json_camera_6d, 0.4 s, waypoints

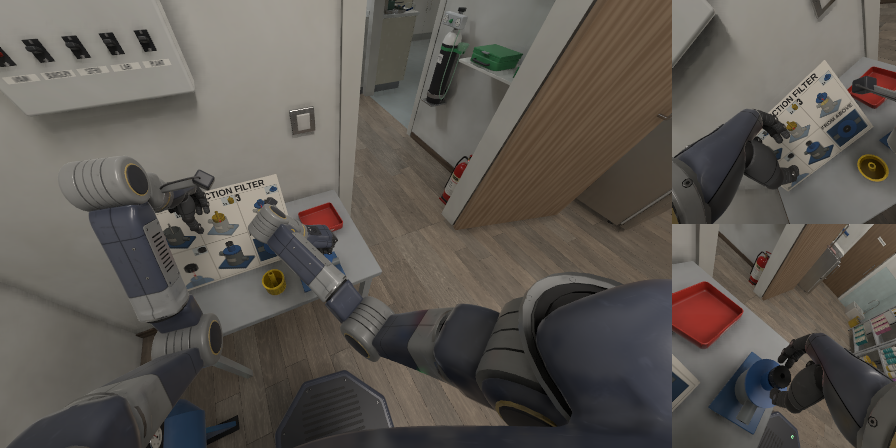R -54 78 713, 0 62 78, 89 -36 29, 41, tips 15 19 124, 24 75 125, 6 74 125, -10 40 66, -21 39 59. L -315 -12 541, 0 63 78, 25 75 -61, 44, tips 15 -17 124, 24 -76 125, 7 -76 125, -10 -40 66, -21 -39 60. Base. Camera 749, 0 -63 -78
{"right": {"position": [-0.054, 0.078, 0.713], "rotation": [-0.464, -0.692, 0.553, 0.886, -0.361, 0.291], "gripper": 0.041, "thumb": [0.015, 0.019, 0.124], "index": [0.024, 0.075, 0.125], "middle": [0.006, 0.074, 0.125], "ring": [-0.010, 0.040, 0.066], "little": [-0.021, 0.039, 0.059]}, "left": {"position": [-0.315, -0.012, 0.541], "rotation": [0.968, -0.194, 0.158, 0.250, 0.754, -0.608], "gripper": 0.044, "thumb": [0.015, -0.017, 0.124], "index": [0.024, -0.076, 0.125], "middle": [0.007, -0.076, 0.125], "ring": [-0.010, -0.040, 0.066], "little": [-0.021, -0.039, 0.060]}, "base": [0.000, 0.000, 0.000]}

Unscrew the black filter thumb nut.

{"right": {"position": [-0.053, 0.079, 0.712], "rotation": [-0.436, -0.702, 0.563, 0.900, -0.338, 0.275], "gripper": 0.039, "thumb": [0.015, 0.020, 0.124], "index": [0.024, 0.073, 0.125], "middle": [0.006, 0.072, 0.125], "ring": [-0.010, 0.040, 0.066], "little": [-0.021, 0.039, 0.059]}, "left": {"position": [-0.314, -0.012, 0.540], "rotation": [0.968, -0.193, 0.158, 0.249, 0.754, -0.608], "gripper": 0.044, "thumb": [0.015, -0.017, 0.124], "index": [0.024, -0.077, 0.125], "middle": [0.007, -0.076, 0.125], "ring": [-0.010, -0.040, 0.067], "little": [-0.021, -0.039, 0.060]}, "base": [0.000, 0.000, 0.000]}
